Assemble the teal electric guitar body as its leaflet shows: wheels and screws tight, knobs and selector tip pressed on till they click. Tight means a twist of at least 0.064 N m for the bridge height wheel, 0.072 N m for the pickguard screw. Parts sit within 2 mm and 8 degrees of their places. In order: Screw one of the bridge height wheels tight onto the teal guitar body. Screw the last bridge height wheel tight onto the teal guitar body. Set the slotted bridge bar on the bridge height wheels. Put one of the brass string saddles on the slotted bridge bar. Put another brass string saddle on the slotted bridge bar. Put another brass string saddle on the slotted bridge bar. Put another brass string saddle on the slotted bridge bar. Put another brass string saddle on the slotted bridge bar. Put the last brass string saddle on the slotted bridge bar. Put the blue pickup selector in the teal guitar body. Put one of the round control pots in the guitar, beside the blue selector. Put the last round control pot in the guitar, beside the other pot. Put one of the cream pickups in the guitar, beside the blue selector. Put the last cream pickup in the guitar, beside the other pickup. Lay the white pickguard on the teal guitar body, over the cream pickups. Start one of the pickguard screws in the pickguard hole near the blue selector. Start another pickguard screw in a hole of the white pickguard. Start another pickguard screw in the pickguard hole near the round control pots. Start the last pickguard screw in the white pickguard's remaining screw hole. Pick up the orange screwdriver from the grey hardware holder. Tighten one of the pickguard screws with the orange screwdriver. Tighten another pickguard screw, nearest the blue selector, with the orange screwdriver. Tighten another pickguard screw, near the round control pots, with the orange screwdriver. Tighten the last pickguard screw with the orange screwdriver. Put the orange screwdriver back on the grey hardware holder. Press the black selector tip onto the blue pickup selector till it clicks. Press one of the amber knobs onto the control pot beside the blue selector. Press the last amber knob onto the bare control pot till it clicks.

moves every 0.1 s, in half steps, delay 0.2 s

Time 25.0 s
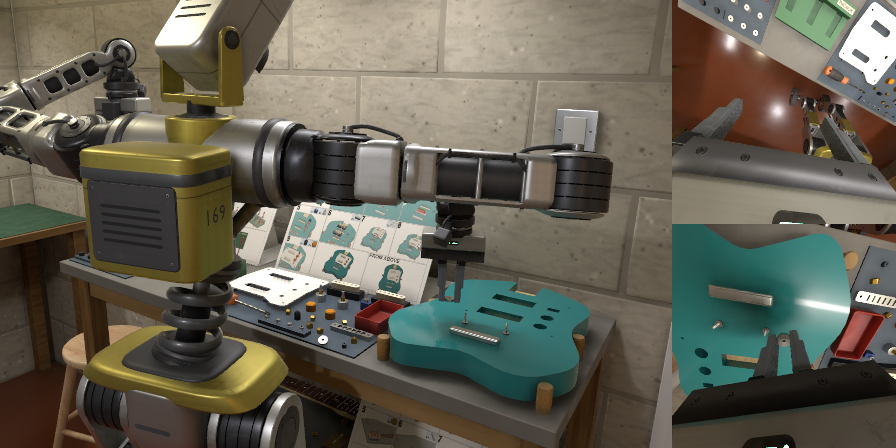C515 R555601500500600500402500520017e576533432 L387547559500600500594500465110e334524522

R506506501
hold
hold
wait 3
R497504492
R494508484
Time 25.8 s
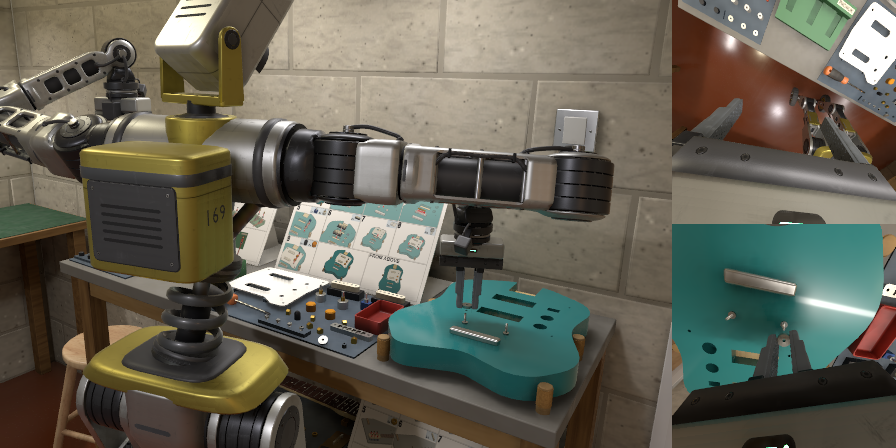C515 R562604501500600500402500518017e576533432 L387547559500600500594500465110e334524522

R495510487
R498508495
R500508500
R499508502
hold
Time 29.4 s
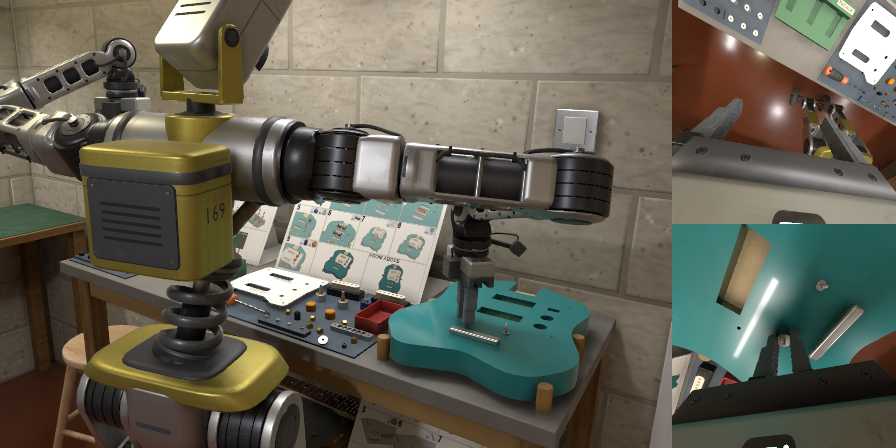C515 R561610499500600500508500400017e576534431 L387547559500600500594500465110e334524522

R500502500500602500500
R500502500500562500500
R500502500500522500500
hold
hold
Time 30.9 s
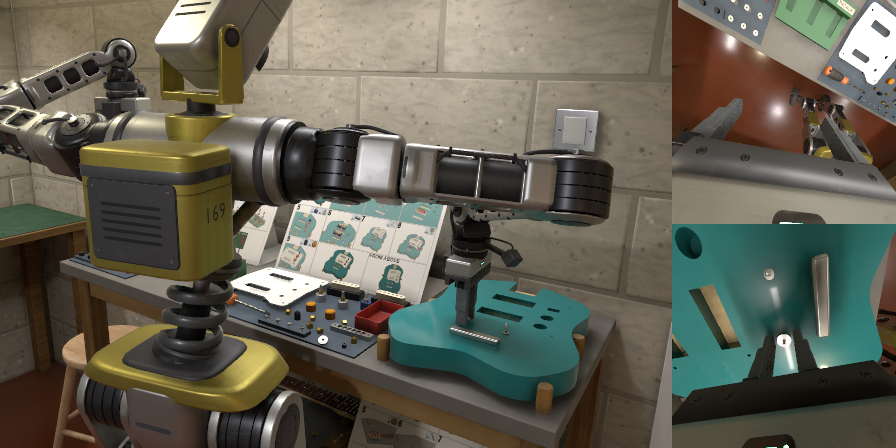C515 R561611499500600500454500411026e576535431 L387547559500600500594500465110e334524522

R500500500500390500500
R500500500500392500500
R500500500500392500500
R500500500500390500500
R500500500500390500500
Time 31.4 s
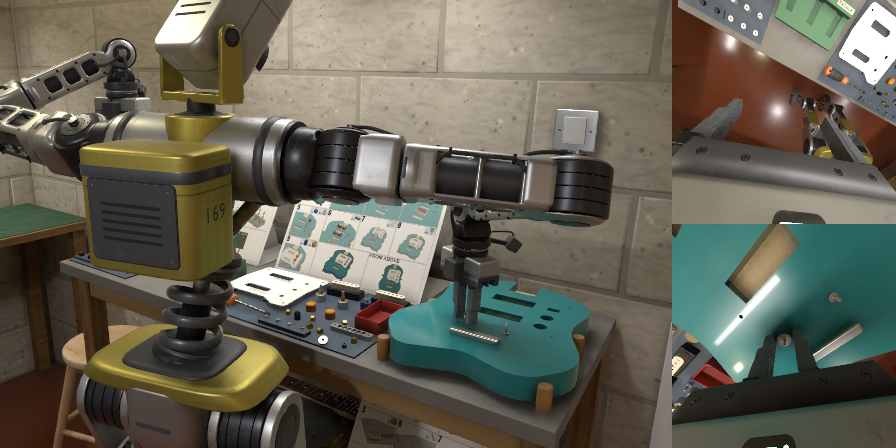C515 R561610499500600500552500415026e576535431 L387547559500600500594500465110e334524522

R500500500500392500500
R500500500500392500500
R500500500500390500500
R500500500500390500500
R500500500500392500500
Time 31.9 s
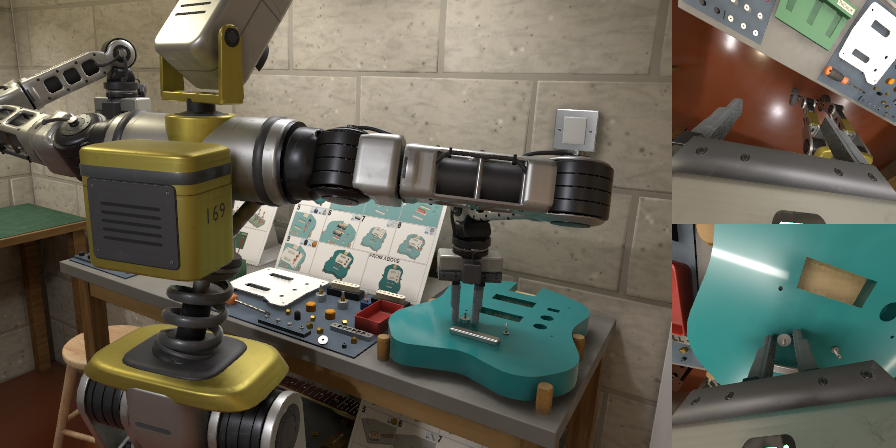C515 R561610499500600500600500501026e576535431 L387547559500600500594500465110e334524522

R500500500500392500500
R500500500500392500500
R500500500500390500500e501494503
R500500500500390500500
R500500500500392500500
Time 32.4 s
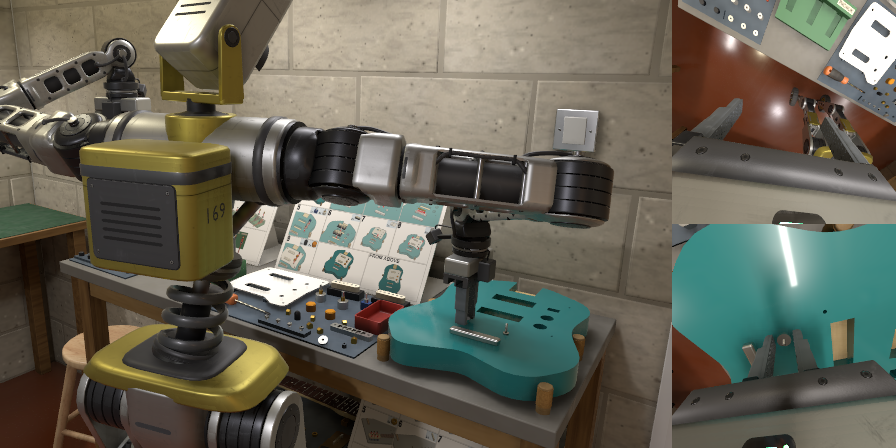C515 R561610499500600500551500586026e575535431 L387547559500600500594500465110e334524522

R500502500500392500500
R500500500500390500500
R500500500500390500500
R500500500498392499500
R500500500498392499500
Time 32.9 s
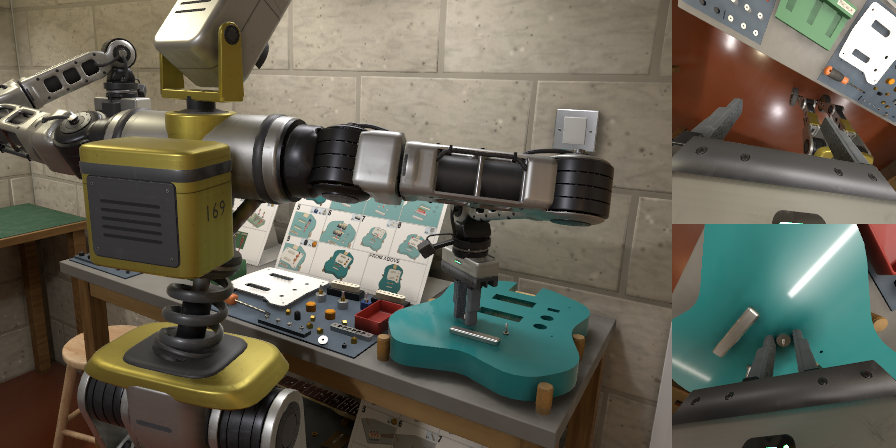C515 R561610499500600501452500588026e576534431 L387547559500600500594500465110e334523522

R500500500500398500500
R500500500500436500500
R500500500500478500500
R500500500
R500500500500502500474
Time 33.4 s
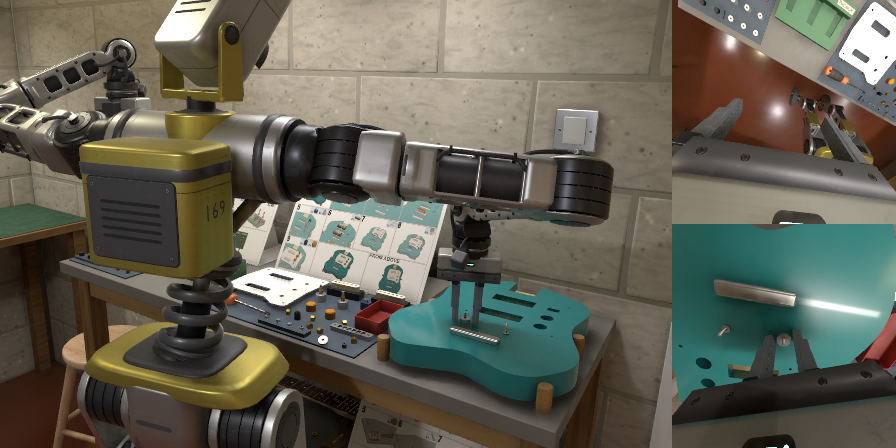C515 R561610499500600500402500518026e576535431 L387547559500600500594500465110e334523522

hold
hold
hold
R500500500500506500500
R500500500500544500500
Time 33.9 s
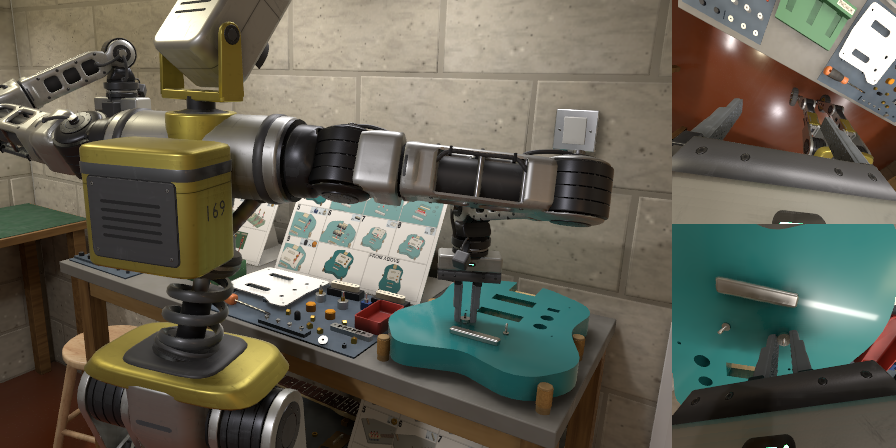C515 R561610499500600500402500517017e576535431 L387547559500600500594500465110e334523522

R500500500500586500500
R500500500500606500500
R500500500500610500500
R500500500500610500500
R500500500500608500500
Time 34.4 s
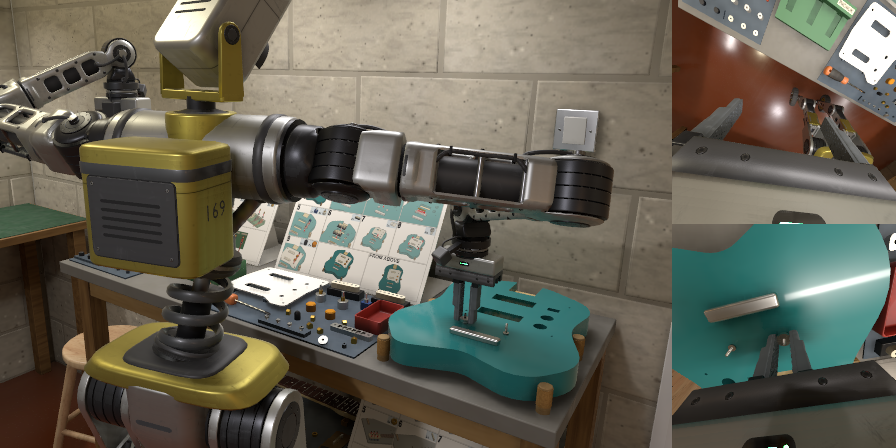C515 R561610499500600500424500565017e575535431 L387547559500600500594500465110e334523522

R500500500500608500500
R500500500500610500500
R500500500500610500500e503496499
R500500500500608500500
R500500500500608500500
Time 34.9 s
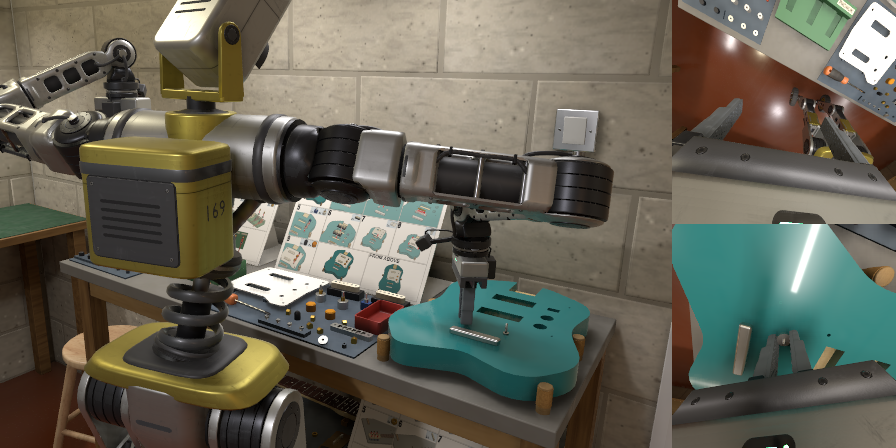C515 R561610499500600500517500598017e575535431 L387547559500600500594500465110e334523522

R500500500501610498500
R500500500501610498500
R500500500500608500500
R500500500500608500500
R500500500500610500500
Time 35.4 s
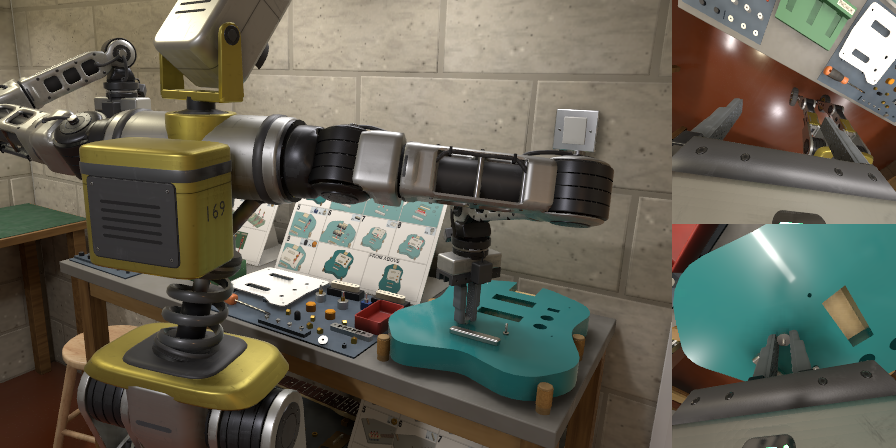C515 R561610499500600500593500536017e575535431 L387547559500600500594500465110e334523522

R500500500500610500500
R500500500500608500500
R500500500500608500500e503496503
R500500500500610500500
R500500500500610500500
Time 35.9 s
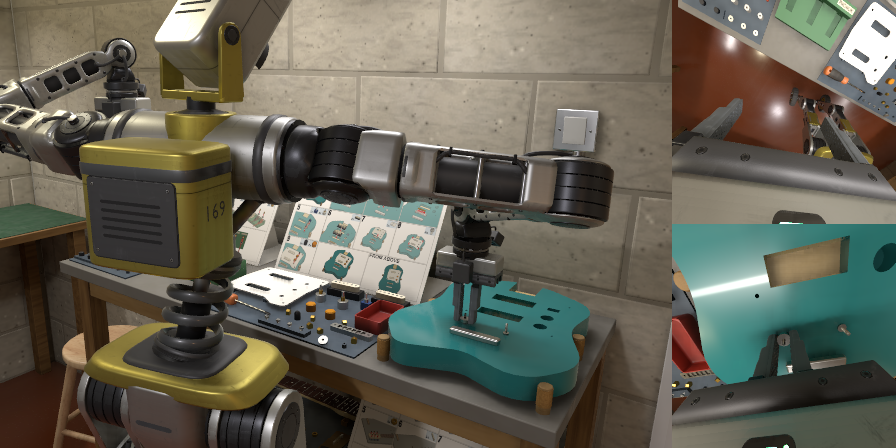C515 R561610499500600500579500439017e575535431 L387547559500600500594500465110e334523522

R500500500498608499500
R500500500498608499500
R500500500500610500500
R500500500500610500500
R500500500500602500500
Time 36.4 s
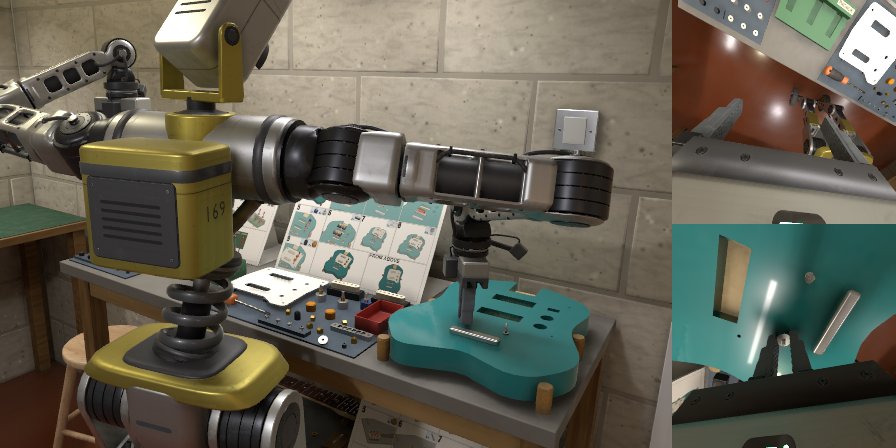C515 R561611499500600500488500401017e576535431 L387547559500600500594500465110e334523522

R500500500500562500500
R500500500500522500500
hold
hold
R500500500500500500515
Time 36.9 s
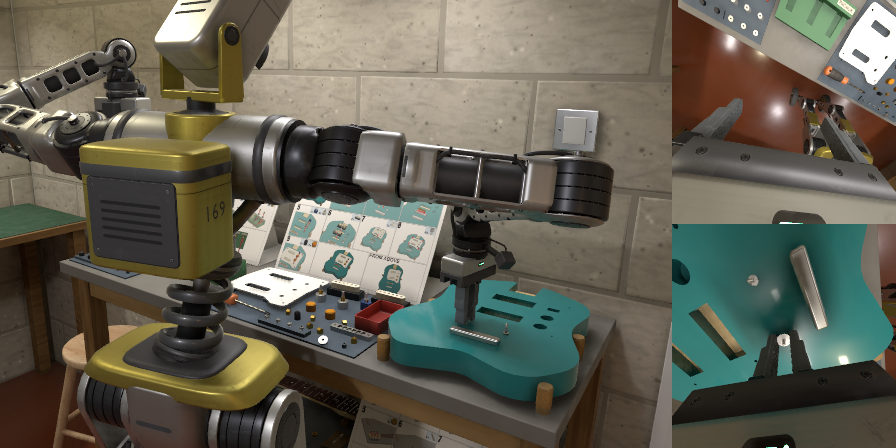C515 R561611499500600500427500432017e575535431 L387547559500600500594500465110e334523522

R500500500500500500509
hold
hold
R500500500500492500500
R500500500500454500500
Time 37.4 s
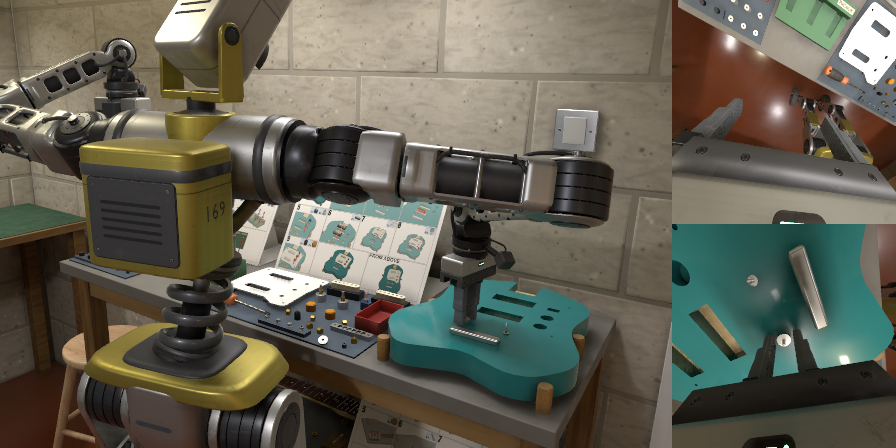C515 R561611499500600500427500432026e575535431 L387547559500600500594500465110e334523522

R500500500500414500500
R500500500500394500500
R500500500500390500500
R500500500500392500500
R500500500500392500500
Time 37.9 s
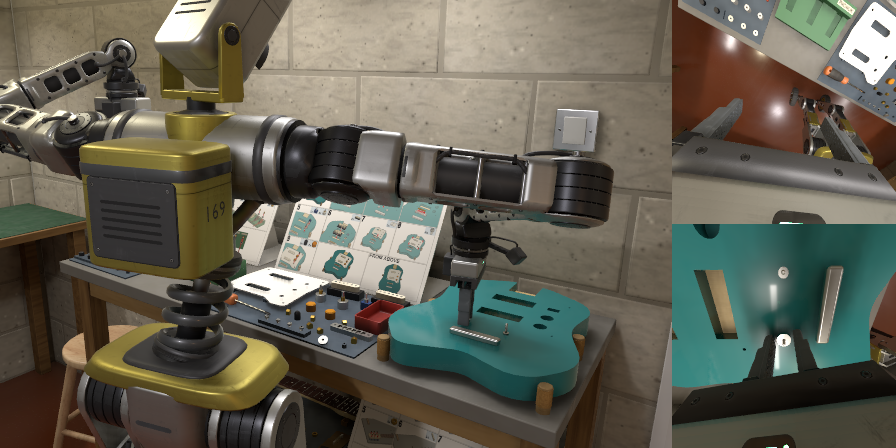C515 R561611499500600500473500404026e575535431 L387547559500600500594500465110e334523522

R500500500500390500500
R500500500500390500500
R500500500500392500500
R500500500500392500500
R500500500500390500500
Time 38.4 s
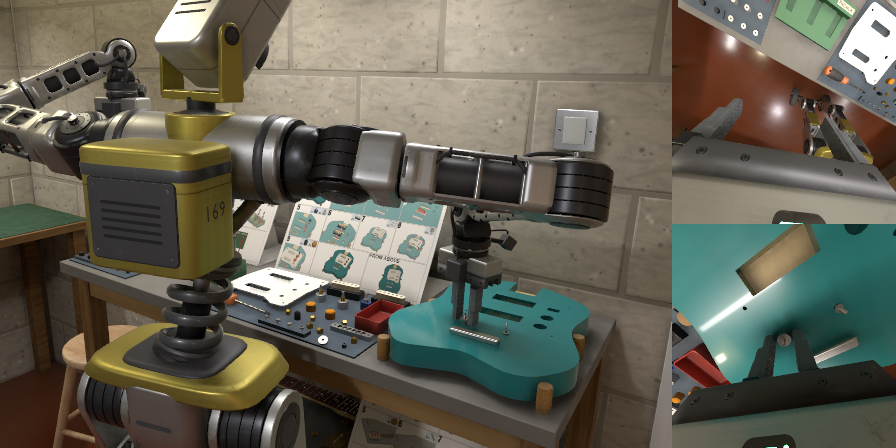C515 R561611499500600500569500427026e575535431 L387547559500600500594500465110e334523522

R500500500500390500500
R500500500500392500500
R500500500500392500500
R500500500500392500500
R500500500500390500500
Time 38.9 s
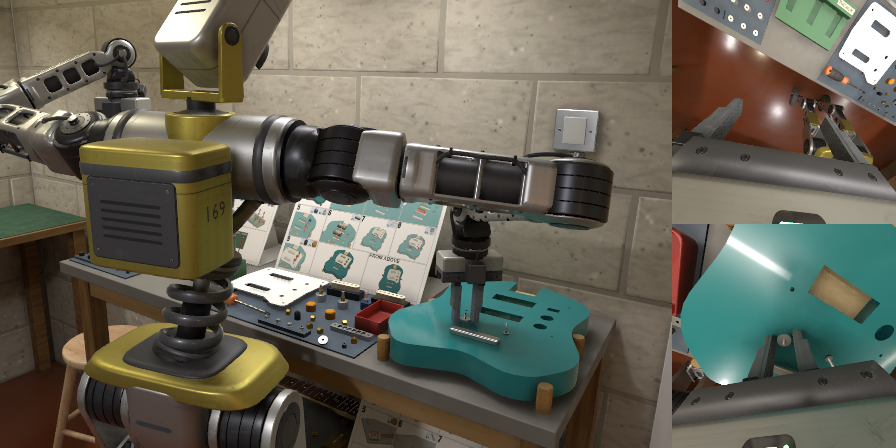C515 R561611499500600500598500521026e575536431 L387547559500600500594500465110e334523522

R500500500500390500500
R500500500500392500500
R500500500500392500500
R500500500499390502500e503494503
R500500500499390502500
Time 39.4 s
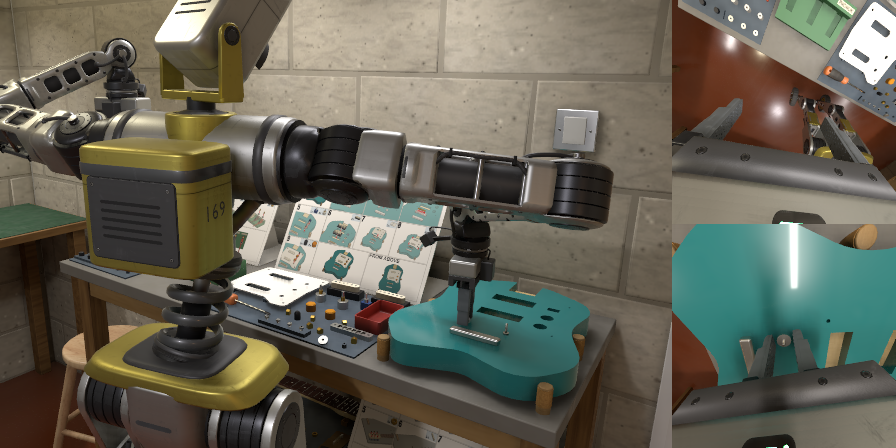C515 R561611499500600500532500595026e575536431 L387547559500600500594500465110e334523522

R502500501500392500500
R501502498500392500500
R500500500500392500500
R500500500500392500500
R500500500500398500500
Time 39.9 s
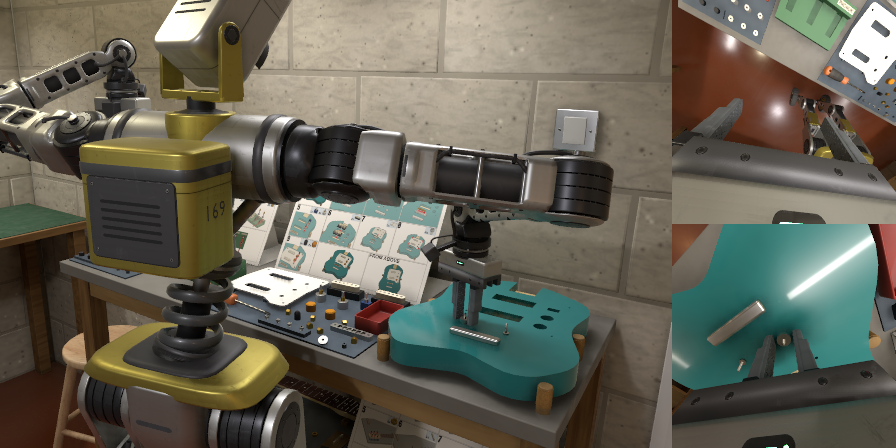C515 R561611499500600500435500576026e575535431 L387547559500600500594500465110e334523522

R500500500500436500500
R500500500500478500500
hold
R500500500500500500474
hold
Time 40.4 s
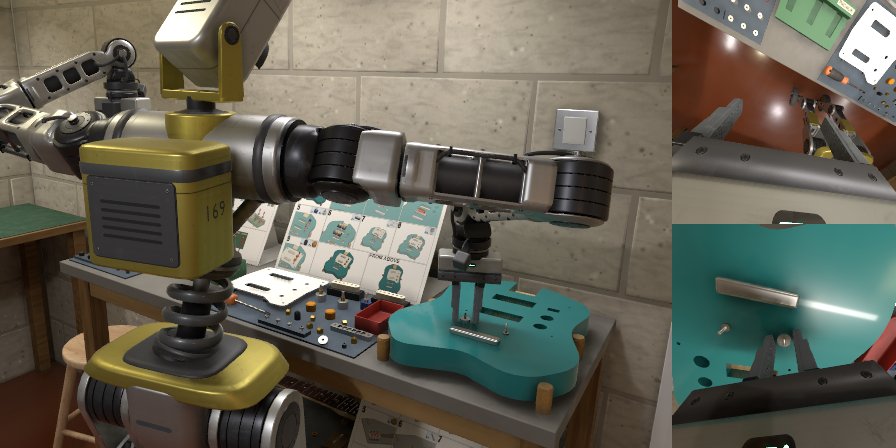C515 R561611499500600500401500517026e575535431 L387547559500600500594500465110e334523522

hold
hold
R500500500500508500500
R500500500500546500500
R500500500500586500500
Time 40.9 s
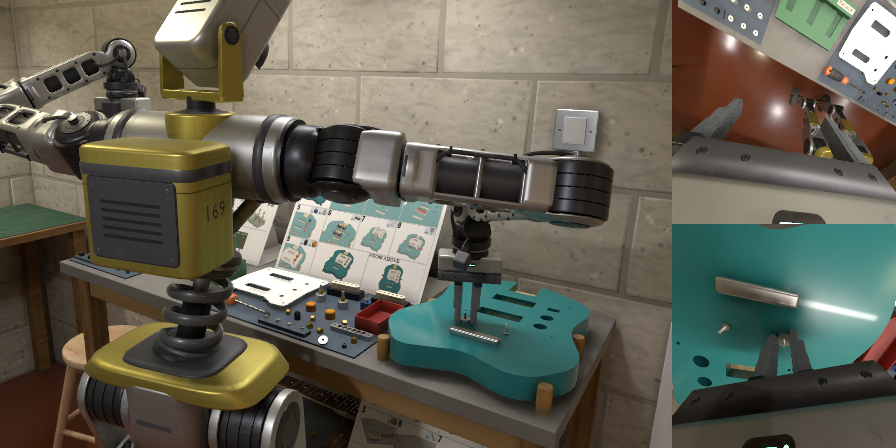C515 R561611499500600500402500518017e575535431 L387547559500600500594500465110e334523522

R500500500500606500500
R500500500500608500500
R500500500500608500500
R500500500500610500500
R500500500500610500500
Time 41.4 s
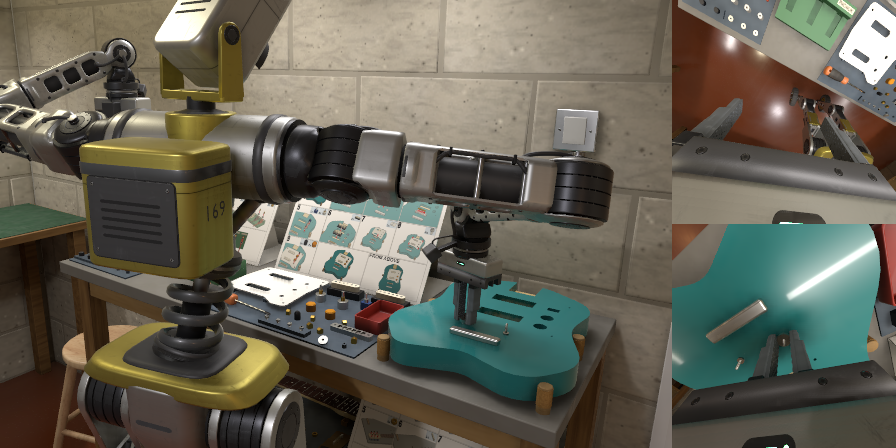C515 R561611499500600500448500585017e575535431 L387547559500600500594500465110e334523522

R500500500500608500500
R500500500500608500500
R500500500500610500500
R500500500500610500500
R500500500500608500500
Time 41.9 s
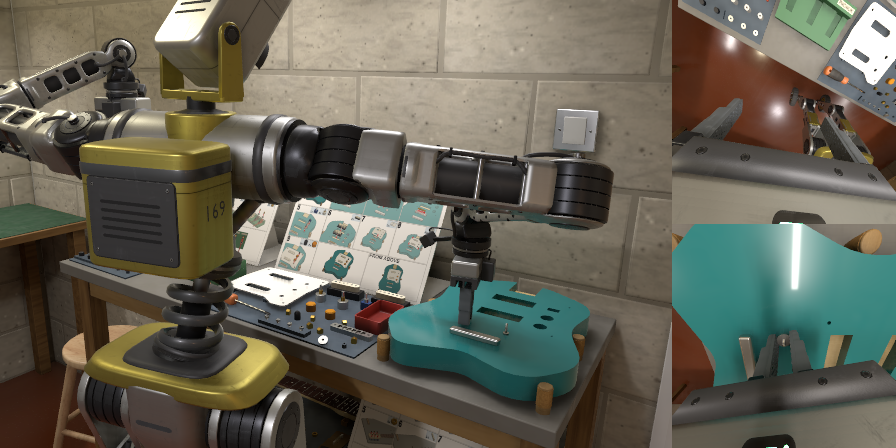C515 R561611499500600500546500589017e575536431 L387547559500600500594500465110e334523522

R500500500500608500500e504494502
R500500500500610500500
R500500500500610500500
R500500500500608500500
R500500500500608500500
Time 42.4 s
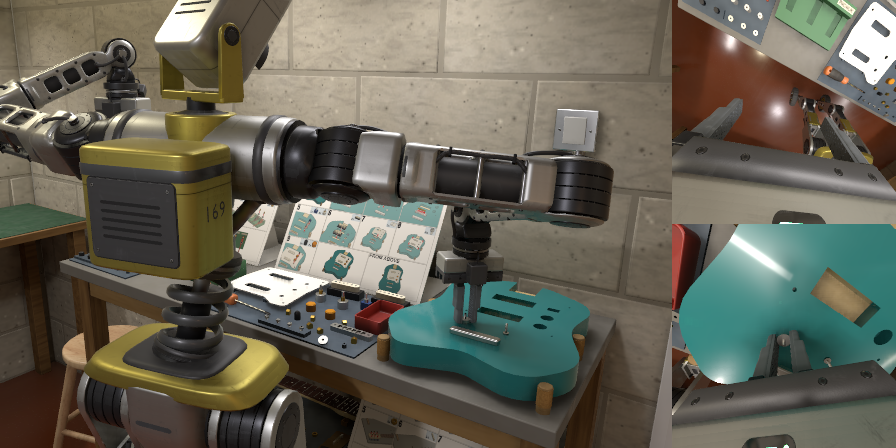C515 R561611499500600500600500506017e575535431 L387547559500600500594500465110e334523522

R500500500500610500500
R500500500500610500500
R500500500500608500500
R500500500498608499500
R500500500500610500500
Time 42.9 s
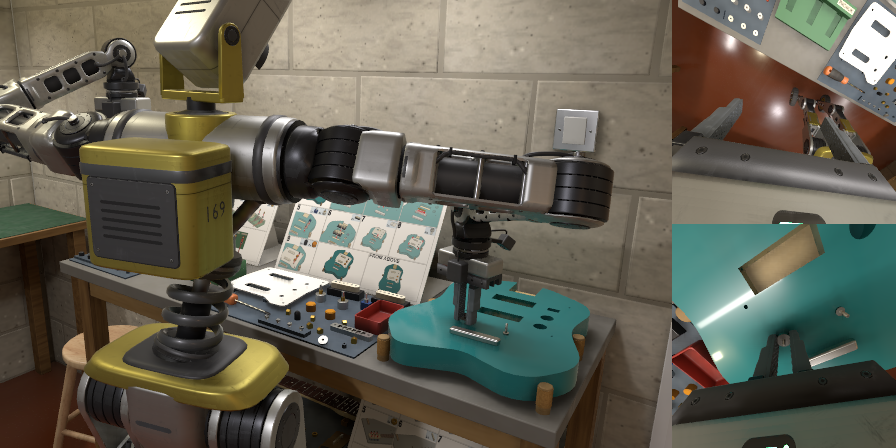C515 R561611499500600500556500417017e575535431 L387547559500600500594500465110e334523522

R500500500500610500500
R500500500500608500500
R500500500500608500500
R500500500500602500500
R500500500500564500500
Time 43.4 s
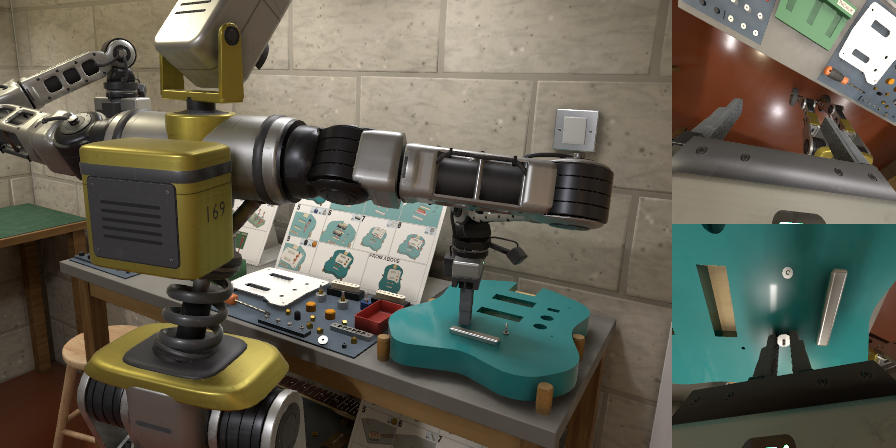C515 R561611499500600500458500409017e575536431 L387547559500600500594500465110e334523522

R500500500500522500500
hold
hold
R500500500500500500514
R500500500500500500509
hold
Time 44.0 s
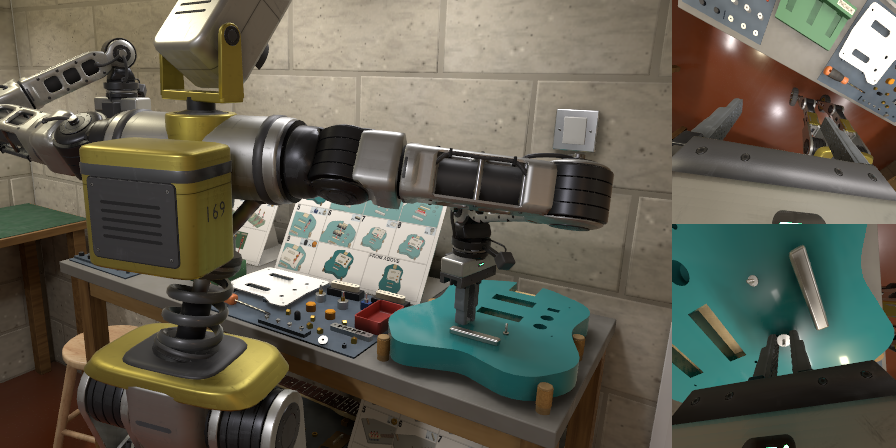C515 R561611499500600500427500432017e575536431 L387547559500600500594500465110e334523522

hold
R500500500500476500500
R500500500500432500500
R500500500500402500500
R500500500500392500500
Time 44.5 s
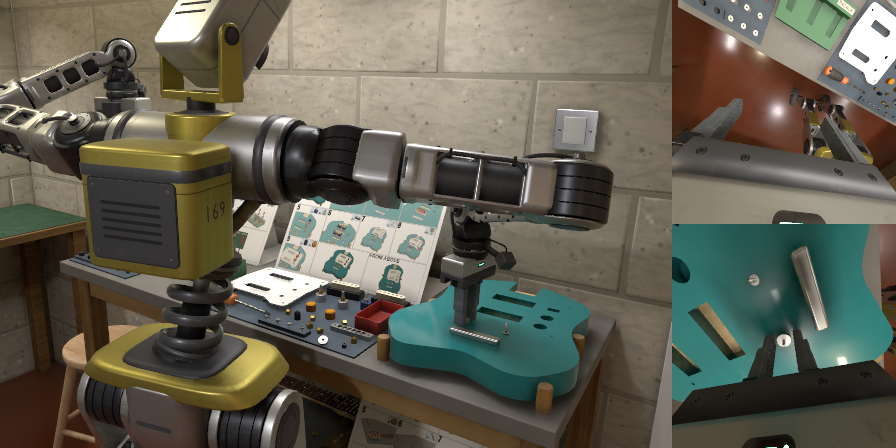C515 R561611499500600500432500427026e575536431 L387547559500600500594500465110e334523522

R500500500500390500500e503494503
R500500500500390500500
R500498500500392500500
R498500499500392500500
R500500500500392500500
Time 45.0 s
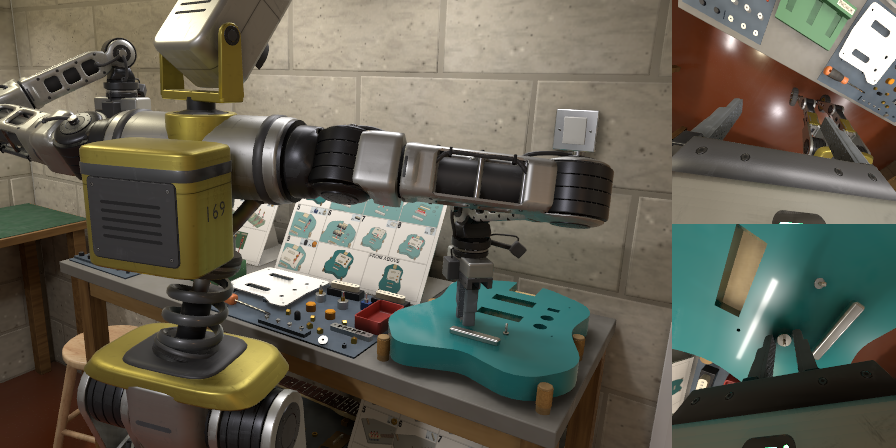C515 R561611499500600500524500403026e575535431 L387547559500600500594500465110e334523522

R500500500500390500500
R500500500500390500500
R500500500500392500500
R500500500500392500500
R500500500500390500500
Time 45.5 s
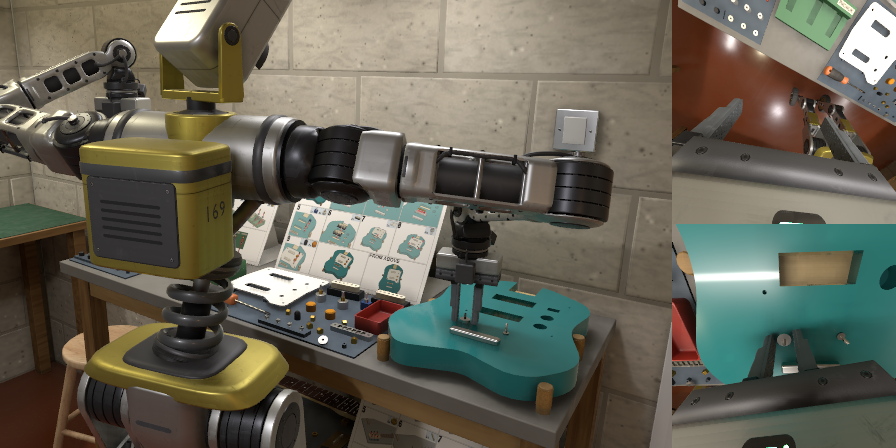C515 R561611499500600500596500471026e575535431 L387547559500600500594500465110e334523522

R500500500500390500500
R500500500500392500500
R500500500500392500500
R500500500500390500500
R500500500500390500500
